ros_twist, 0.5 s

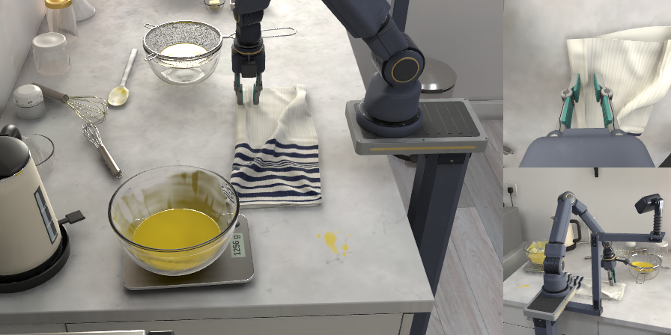R 386 -203 25, 0 -14 -99, -100 0 0, 24. Camera 441 1156 879, -4 -79 -62, -100 4 0

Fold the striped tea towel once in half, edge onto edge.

twist: {linear: {x: 0.000, y: -0.001, z: -0.005}, angular: {x: 0.00, y: 0.00, z: 0.00}}
gripper: {position: 0.014}
